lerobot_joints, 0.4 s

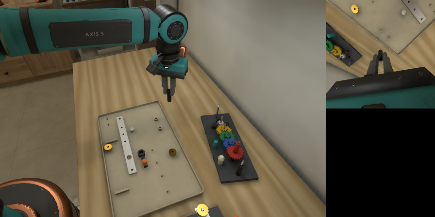R joints -14 14 85 0 82 -46, 775 180 943, -1 0 -100, -86 50 1, 14. Camera 674 -363 1381, 10 72 -69, 98 -18 -4
{"j1.pos": -14.0, "j2.pos": 13.8, "j3.pos": 84.6, "j4.pos": 0.3, "j5.pos": 81.7, "j6.pos": -45.9, "grip.pos": 12}

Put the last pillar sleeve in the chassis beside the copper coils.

{"j1.pos": -10.5, "j2.pos": 24.8, "j3.pos": 67.9, "j4.pos": 0.1, "j5.pos": 87.3, "j6.pos": -49.4, "grip.pos": 0}
